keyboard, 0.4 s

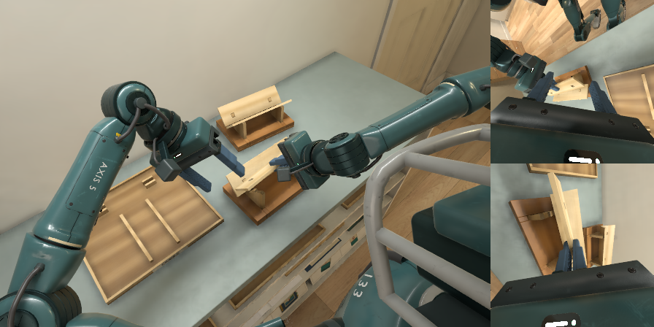R 54 549 474, -51 69 51, -48 -72 50, 5. L -58 454 363, 57 82 0, -82 57 0, 69. Base. Camera 672, -2 75 66, 100 3 0

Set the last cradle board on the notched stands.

R> d5 f27 w4 e4 l1 x4
